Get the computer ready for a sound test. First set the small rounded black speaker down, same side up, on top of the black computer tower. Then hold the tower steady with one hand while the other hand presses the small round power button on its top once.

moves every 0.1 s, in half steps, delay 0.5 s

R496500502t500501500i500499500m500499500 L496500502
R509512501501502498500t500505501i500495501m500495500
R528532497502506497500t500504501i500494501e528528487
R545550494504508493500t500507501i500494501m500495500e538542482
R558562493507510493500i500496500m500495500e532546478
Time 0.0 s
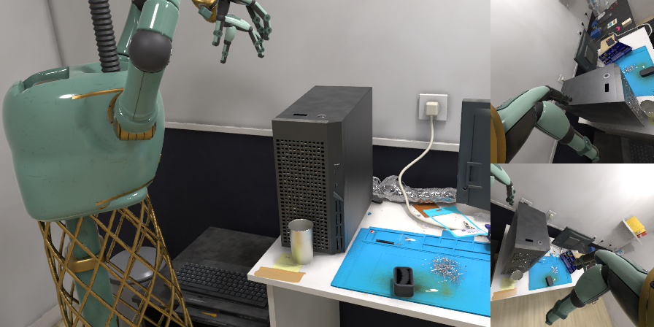C522 R492542518500600500596500528081t513490603i518589604m503590605e454536475 L492564586500600500404500472081t513510603i518411604m503411605e430528621

R562566494507512493500t500506501i500497500m500499500e522544478
R565568493507512493500t500516501i500490501m500495500
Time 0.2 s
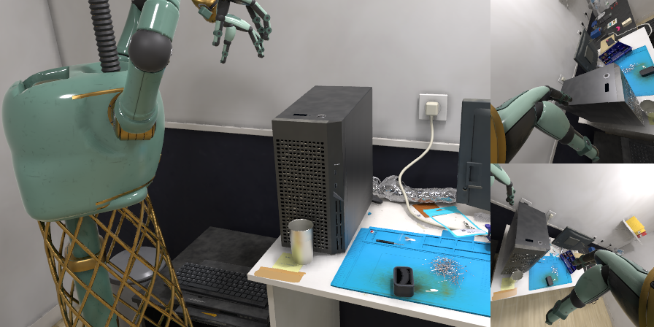C522 R493543518500600500596500528081t513491604i518587605m503588605e454537474 L492564586500600500404500472081t513510603i518411604m503411605e430528621

R564570495507512490500t500505501i500497501m500498500
R564570495507514490500t500512500i500492501m500494500
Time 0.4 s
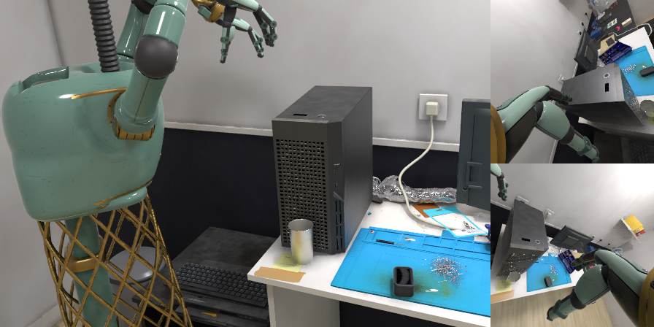C522 R500550517503600503597496524075t513496605i518582606m503584605e458542472 L492564586500600500404500472081t513510603i518411604m503411605e430528621

R564570495508514491500t500492499i500505499m500501500
R565570493508512491500m500501500
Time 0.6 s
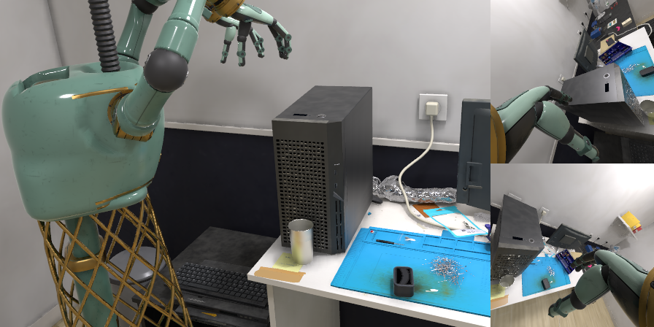C522 R506556516505600505598494520071t513498605i518580605m503582605e461547469 L492564586500600500404500472081t513510603i518411604m503411605e430527621

R568570492506512492500t500490499
R568572492506514492500
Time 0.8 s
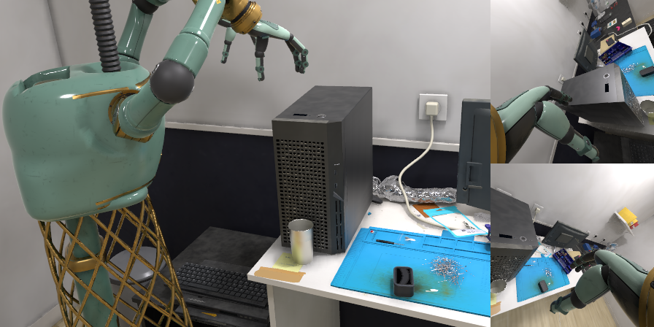C522 R514564515508599507598491515059t513506606i518575606m503580605e462551468 L492564586500600500404500472081t513510603i518411604m503411605e430527621

R568572492507514490500
R566570491507512490500
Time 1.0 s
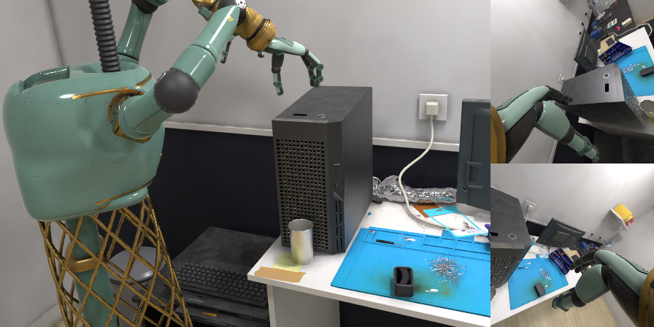C522 R522571514511599509599488510056t513508606i518574606m503578605e463555466 L492564586500600500404500472081t513510603i518411604m503411605e430527621

R565568493507512490500
R565570493507514490500
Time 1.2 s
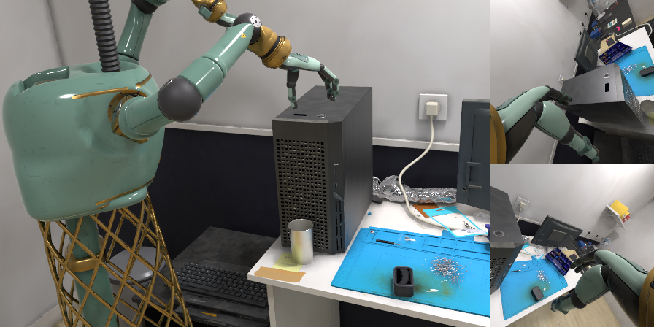C522 R529579513514598511599485505067t513500605i518579605m503580605e465557466 L492564586500600500404500472081t513510603i518411604m503411605e430527621

R567570494507512490500
R567568494507512490500
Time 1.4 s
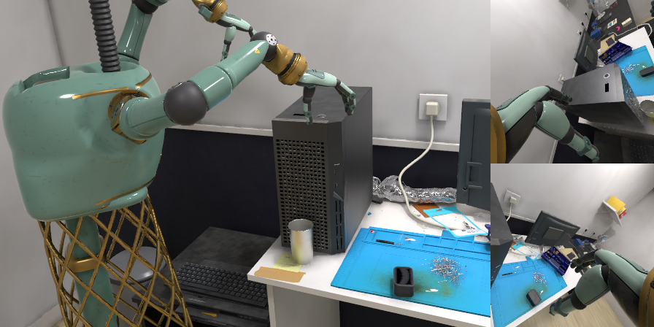C522 R537588512518598513598482499069t513498605i518580605m503581605e467559467 L492564586500600500404500472081t513510603i518411604m503411605e430527621

R562564494507512490500
R555558494507512490500
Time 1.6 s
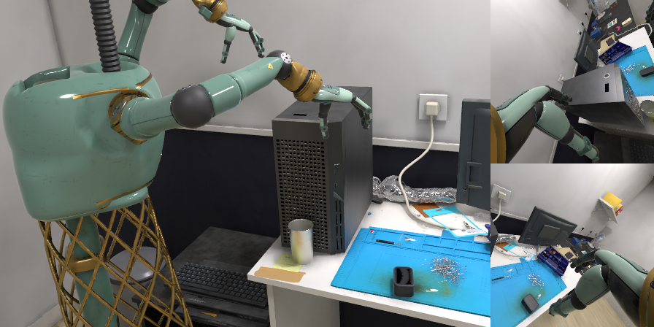C522 R545595511521597514598479494070t513498605i518580605m503581605e470561469 L492564586500600500404500472081t513510603i518411604m503411605e430527621

R547548495506510492500
R539540495504508493500
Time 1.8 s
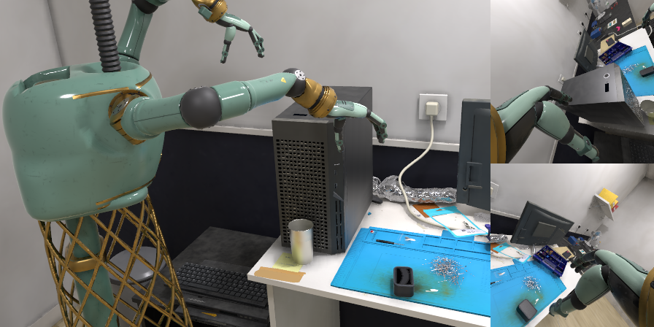C522 R553603510525596516597477489070t513498605i518580605m503581605e474562472 L492564586500600500404500472081t513510603i518411604m503411605e430527621

R526526498503506495500
hold
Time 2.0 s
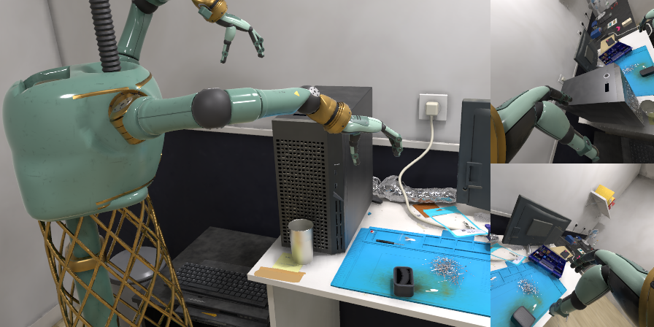C522 R560611510528594517595474484070t513498605i518580605m503581605e478565476 L492564586500600500404500472081t513510603i518411604m503411605e430527621

hold
R494498501
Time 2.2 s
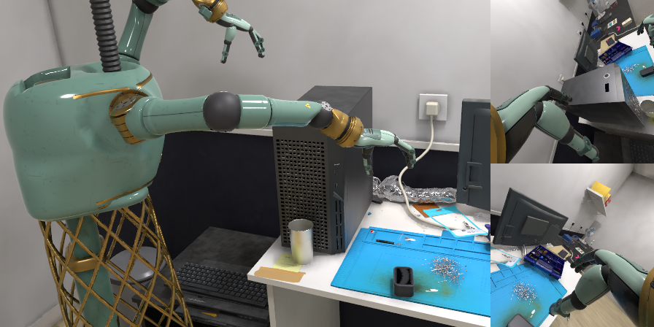C522 R566617509531593518594472480070t513498605i518580605m503581605e482568480 L492564586500600500404500472081t513510603i518411604m503411605e429527621

hold
R494502501 L497504501
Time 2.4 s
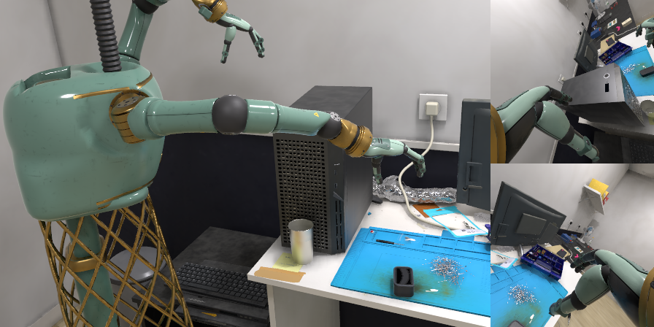C522 R570620508533593519593471478070t513498605i518580605m503581605e484570483 L492564586500600500404500472081t513510603i518411604m503411605e429527621

R496510502e504518505 L497512501e507514497
R496522502e504532505 L496524502e507528497
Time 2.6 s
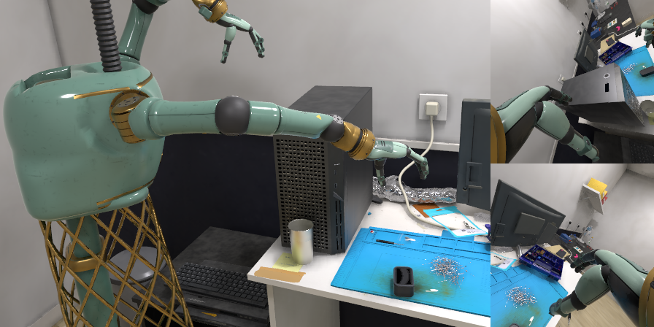C522 R570620508533592519593471478070t513498605i518580605m503581605e484571483 L492564586500600500404500472081t513510603i518411604m503411605e429527621

R494532501e504538505 L496534502e507538497
R493540503e503542507 L496542502e507542497
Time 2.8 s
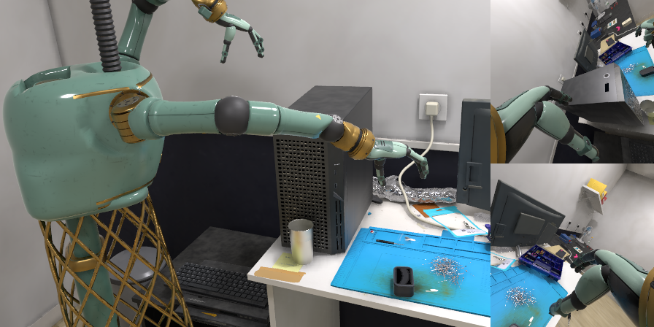C522 R570620508534592519593471477070t513498605i518580605m503581605e484571484 L492564586500600500404500472081t513510603i518411604m503411605e429527621

R493550503e504548508 L496550502e507544500
R493548503e504548508 L496548502e507544500
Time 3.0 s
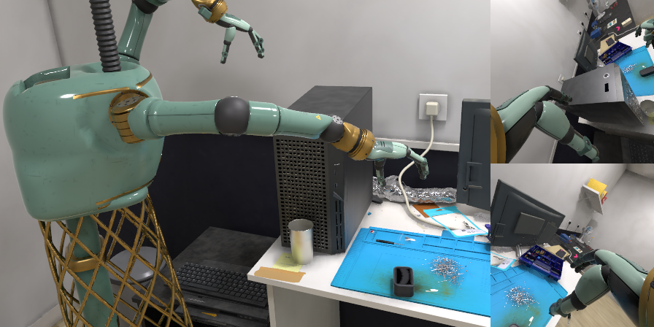C522 R570621508534592519593471477070t513498605i518580605m503581605e484572484 L492565586500600500404500472081t513510603i518411604m503411605e430528621

R494544501e504546508 L496546502e508544498
R494542501e504544508 L496542502e508544498
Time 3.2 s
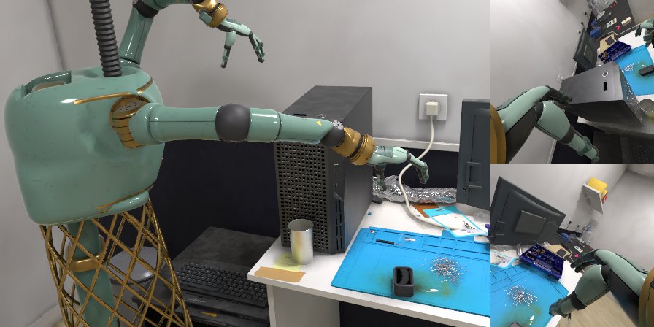C522 R570625508534592519593471477070t513498605i518580605m503581605e484576483 L492569586500600500404500472081t513510603i518411604m503411605e430532621

R494536501e503542507 L496538502e507542497
R493536503e503542507 L496538502e507542497
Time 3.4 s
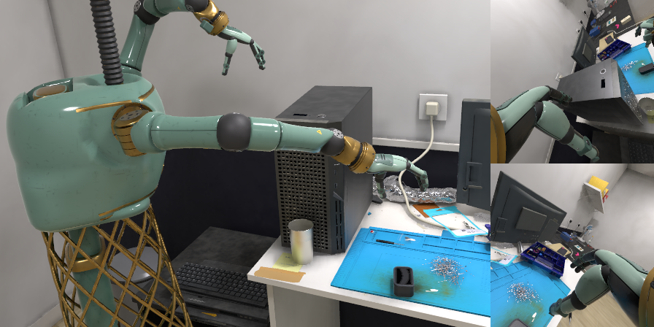C522 R570631508534592519593471477070t513498605i518580605m503581605e484581484 L492575586500600500404500472081t513510603i518411604m503411605e430537621

R493540503e503544507 L497540501e507542497
R494538501e504542508 L497538501e507542497
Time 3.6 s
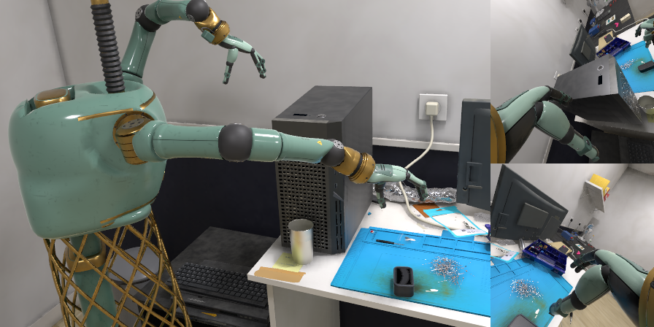C522 R570636508534592519593471477070t513498605i518580605m503581605e484586484 L492580586500600500404500472081t513510603i518411604m503411605e430542621

R494538501e503542507 L496538502e507542497
R494538501e503544507 L496540502e506542499
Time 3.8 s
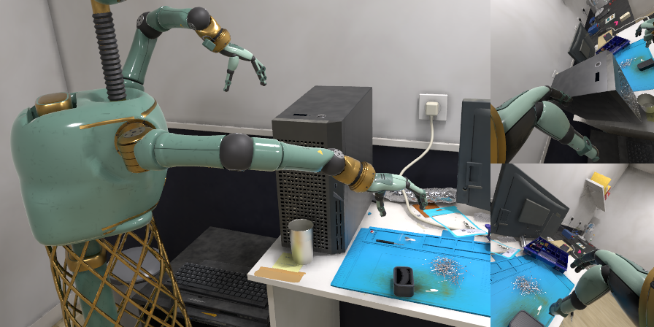C522 R570640508534592519593471477070t513498605i518580605m503581605e484590484 L492584586500600500404500472081t513510603i518411604m503411605e430546621

R494538501e503544507 L496540502e507542497
R494540501e504544508 L497542501e507542497
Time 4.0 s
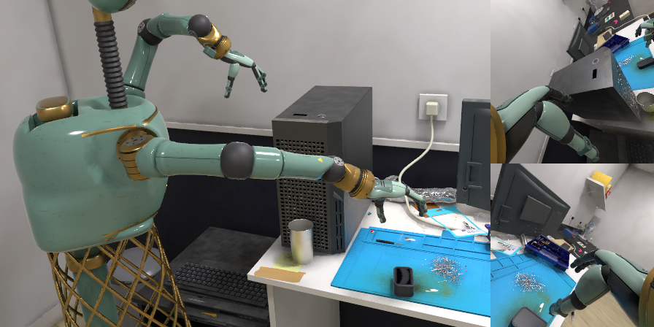C522 R570645508534592519593471477070t513498605i518580605m503581605e484595484 L492589586500600500404500472081t513510603i518411604m503411605e430551621

R496540502e504544508 L497542501e507542497
R496538502e504542508 L496538502e506542499
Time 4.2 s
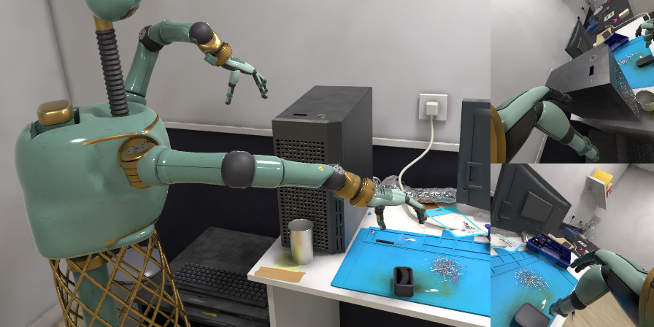C522 R570649508534592519593471477070t513498605i518580605m503581605e484599484 L492593586500600500404500472081t513510603i518411604m503411605e430555621

R494538501e503542507 L496538502e506542499
R493538503e504542505 L496538502e507542497
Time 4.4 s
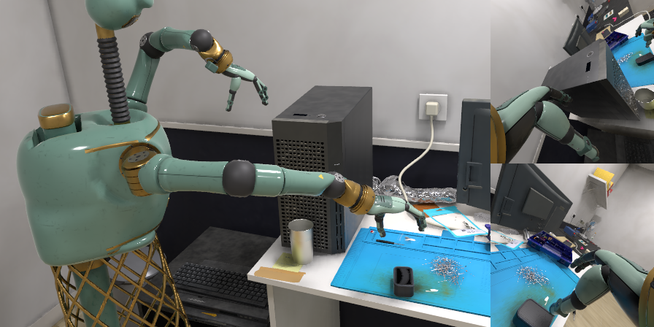C522 R570654508534592519593471477070t513498605i518580605m503581605e484604484 L492598586500600500404500472081t513510603i518411604m503411605e430559621

R494532501e502538504 L497534501e505542496
R494520501e502530504 L497522501e506536494
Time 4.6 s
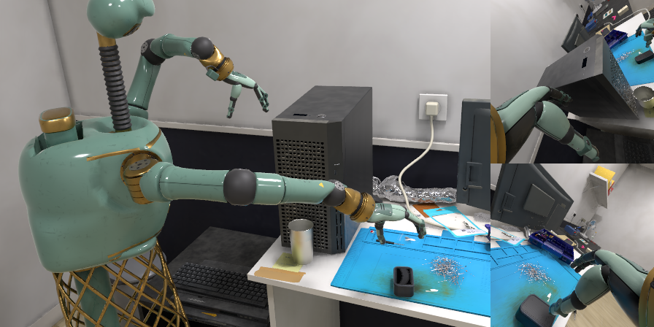C522 R570658508534592519593471477070t513498605i518580605m503581605e484609484 L492602586500600500404500472081t513510603i518411604m503411605e430564621

R494510501e502518504 L494510501
hold
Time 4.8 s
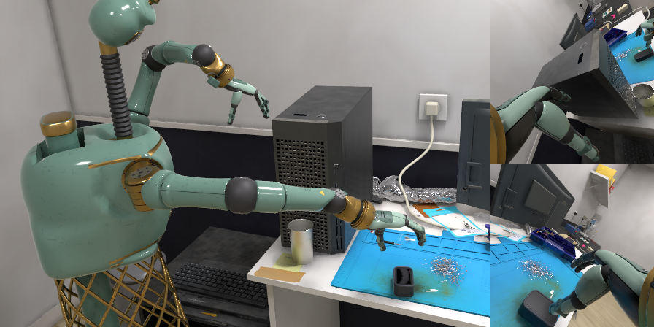C522 R570663508534592519593471477070t513498605i518580605m503581605e484613484 L492606586500600500404500472081t513510603i518411604m503411605e430568621

L496502502
hold
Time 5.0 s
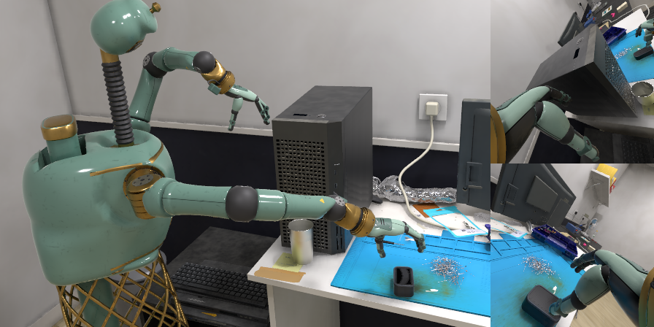C522 R570667508534592519593471477070t513498605i518580605m503581605e484617484 L492611586500600500404500472081t513510603i518411604m503411605e430573621

hold
R499518504
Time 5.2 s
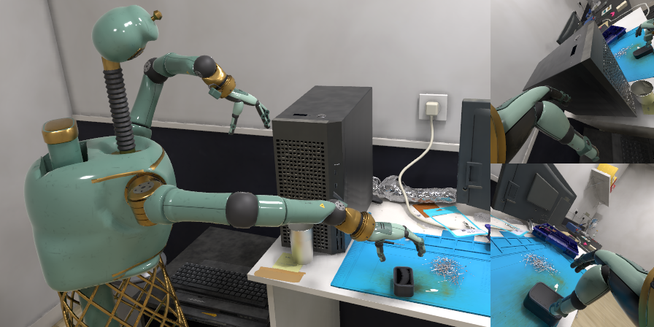C522 R570668508534592519593471477070t513498605i518580605m503581605e484619483 L492611586500600500404500472081t513510603i518411604m503411605e429575621

R501538506
R503546507
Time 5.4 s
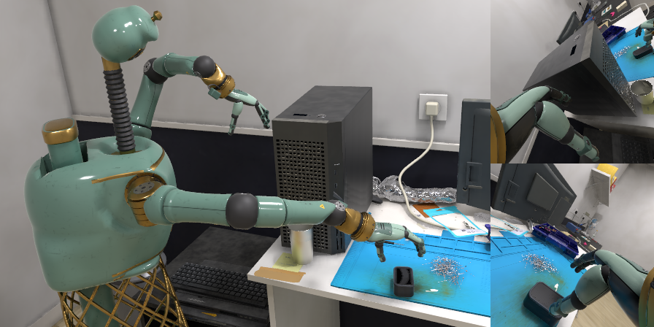C522 R570668508534592519593471477070t513498605i518580605m503581605e484619483 L492611586500600500404500472081t513510603i518411604m503411605e429575621

R503548507
R503544507
R501536506
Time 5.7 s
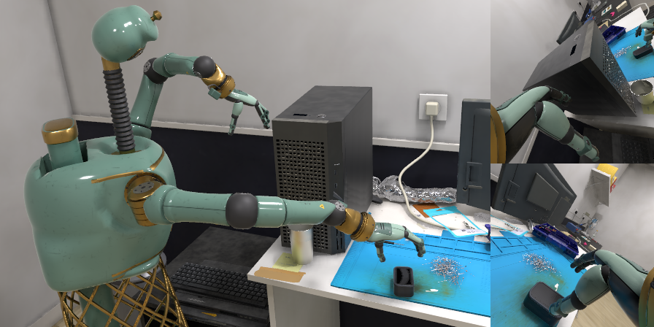C522 R570668508534592519593471477070t513498605i518580605m503581605e485620484 L492612586500600500404500472081t513510603i518411604m503411605e430575621

R499528504
R498520503
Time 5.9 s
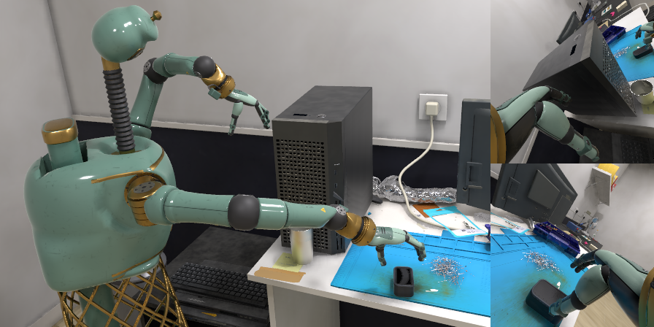C522 R571673509534592519593471477070t513498605i518580605m503581605e486623486 L492612586500600500404500472081t513510603i518411604m503411605e430575621

R494510501
hold
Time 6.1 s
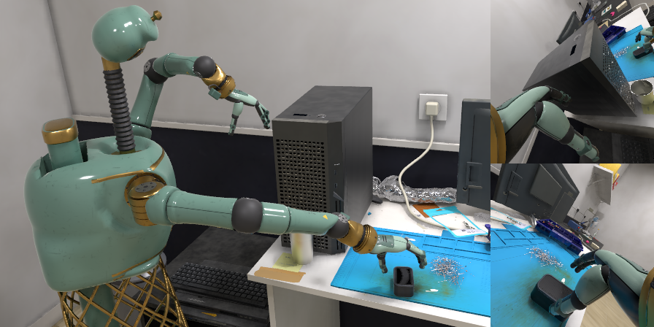C522 R572679509533592519593471477070t513498605i518580605m503581605e487626489 L492612586500600500404500472081t513510603i518411604m503411605e430575621

hold
R493500503
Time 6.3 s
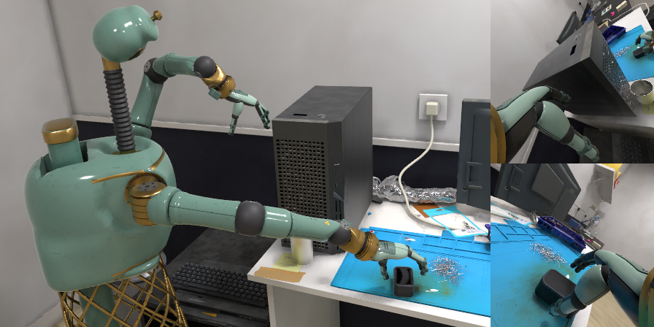C522 R573683510533592519593471478070t513498605i518580605m503581605e488628491 L492612586500600500404500472081t513510603i518411604m503411605e430575621

hold
Rt500503500i500496500m500496500
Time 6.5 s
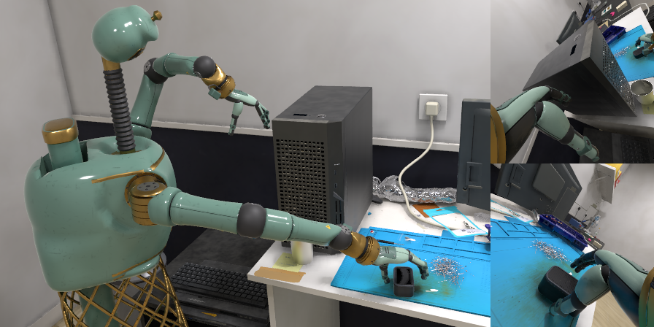C522 R573685510534592519593471477070t513498605i518580605m503581605e488629491 L492612586500600500404500472081t513510603i518411604m503411605e430575621

Rt500504500i500495500m500495500
Rt500504500i500495500m500495500
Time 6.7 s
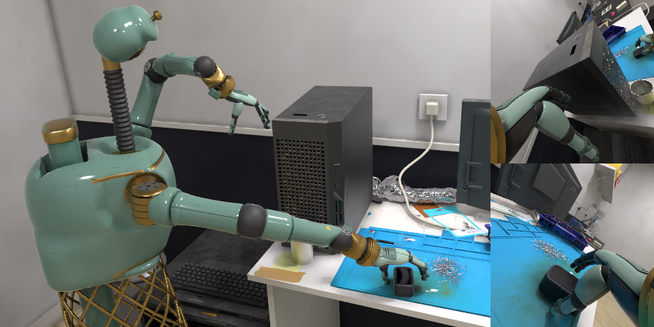C522 R573685510534592519593471477070t513498605i518580605m503581605e488629491 L492612586500600500404500472081t513510603i518411604m503411605e430575621

Rt500504500i500495500m500495500
Rt500504500i500495500m500495500
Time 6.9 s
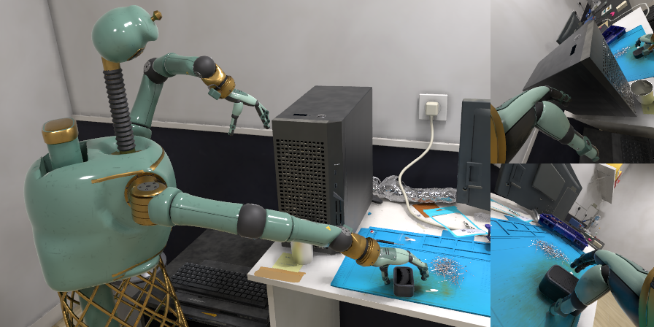C522 R573685510534592519593471477070t513498605i518580605m503580605e488629492 L492612586500600500404500472081t513510603i518411604m503411605e430575621

Rt500504500i500495500m500495500
Rt500504500i500495500m500495500
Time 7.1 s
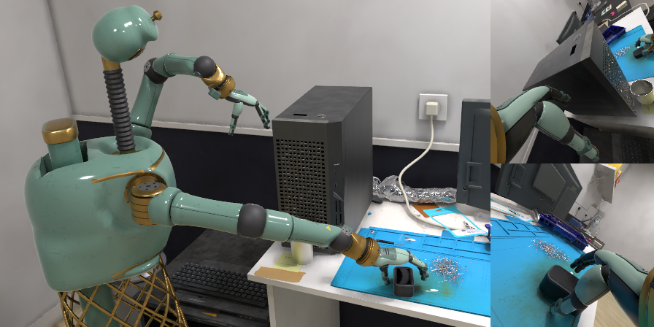C522 R573685510534592519593471477065t513500605i518577605m504578605e488629492 L492612586500600500404500472081t513510603i518411604m503411605e430575621

Rt500504500i500495500m500495500
Rt500504500i500495500m500495500
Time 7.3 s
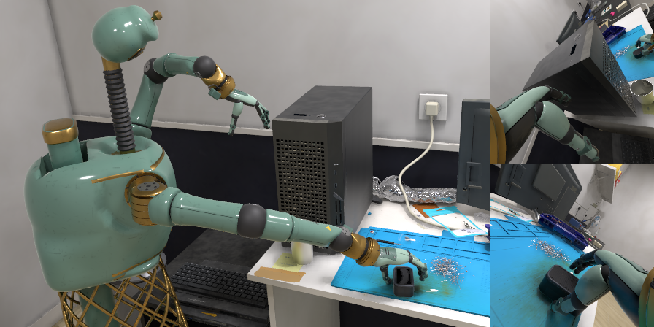C522 R573685510534592519593471477060t513502605i518575605m504575605e488629492 L492612586500600500404500472081t513510603i518411604m503411605e430575621

Rt500499500i500495500m500495500
Ri500495500m500495500
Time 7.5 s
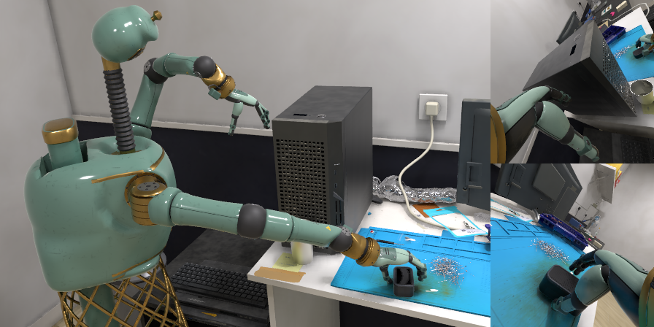C522 R573685510534592519593471477054t513505605i518571605m504572605e488629492 L492612586500600500404500472081t513510603i518411604m503411605e430575621

Ri500495500m500495500
Ri500501500m500495500
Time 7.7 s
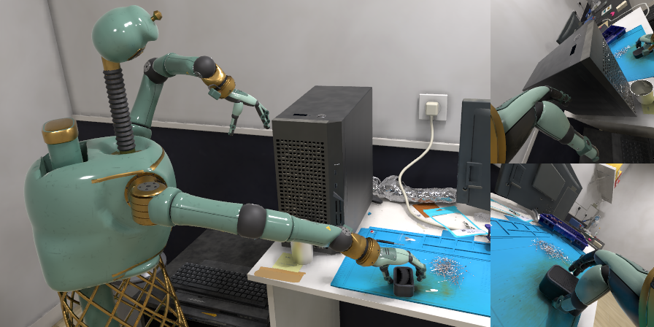C522 R573685510534592519593471477050t513506605i518568605m504569605e488629492 L492612586500600500404500472081t513510603i518411604m503411605e430575621

Ri500501500m500495500
Rt500504500i500497500m500499500
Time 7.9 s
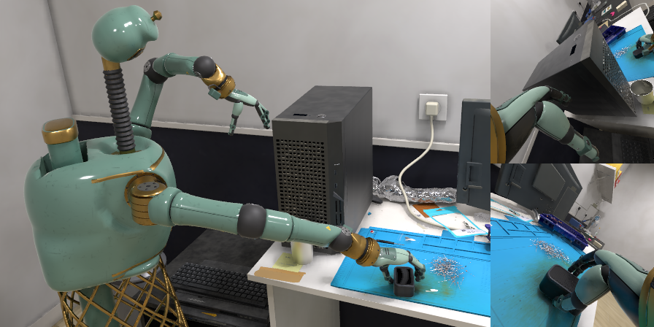C522 R573685510534592519593471477046t513507605i518566605m504566605e488629492 L492612586500600500404500472081t513510603i518411604m503411605e430575621

Rt500513500i500491499m500497499
Rt501520498i500486497m500494498
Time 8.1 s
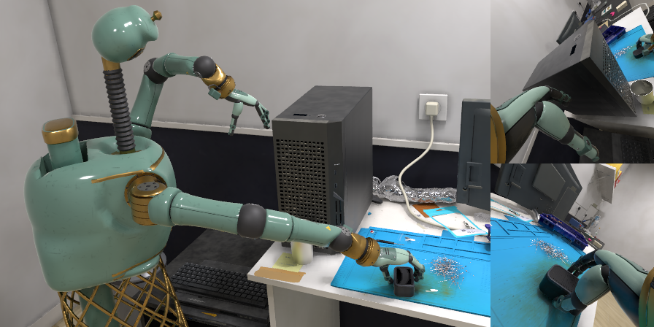C522 R573685510534592519593471477045t513506605i518564605m504563605e488629492 L492612586500600500404500472081t513510603i518411604m503411605e430575621

Rt501521497i500487497m500493497
Rt501522497i499486497m500491498
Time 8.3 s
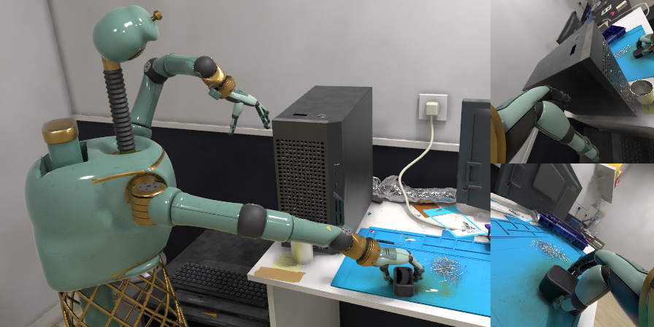C522 R573685510534592519593471477045t513505605i518565605m504562606e488629492 L492612586500600500404500472081t513510603i518411604m503411605e430575621

Rm500492498
hold
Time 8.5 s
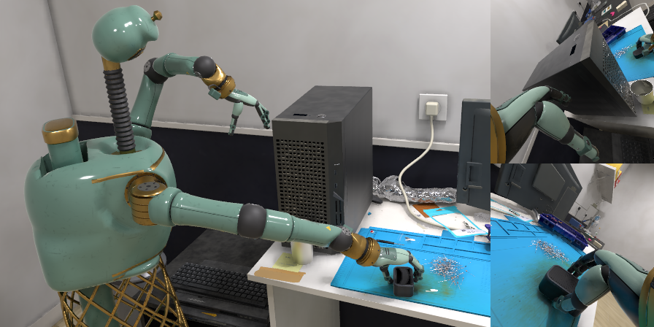C522 R573685510534592519593471477043t513507605i518563605m504562606e488629492 L492612586500600500404500472081t513510603i518411604m503411605e430575621

hold
hold
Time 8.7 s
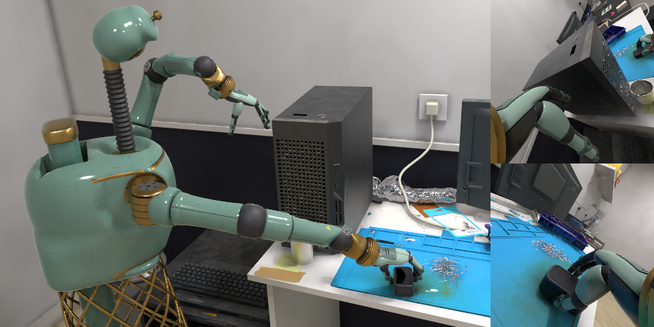C522 R573685510534592519593471477041t513508605i518562605m504561605e488629492 L492612586500600500404500472081t513510603i518411604m503411605e430575621

hold
R493496500 L497496501
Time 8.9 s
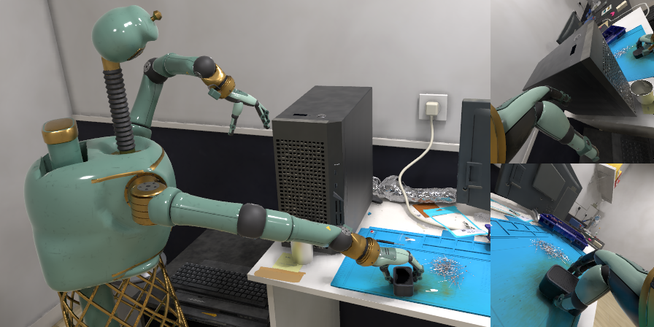C522 R573685510533592519593471477040t513508605i517561605m503561605e488629492 L492612586500600500404500472081t513510603i518411604m503411605e430575621

R493486500e501490506 L497486501e507490497
R494470501e503476507 L497472501e506474499
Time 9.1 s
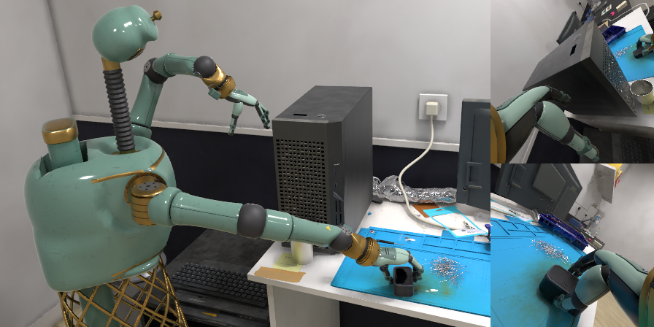C522 R573685510533592519593471477040t513508605i517561605m503561605e488629492 L492612586500600500404500472081t513510603i518411604m503411605e430575621

R493456503e503464507 L496462502e506464499
R492448502e501456503 L493452503e507460497
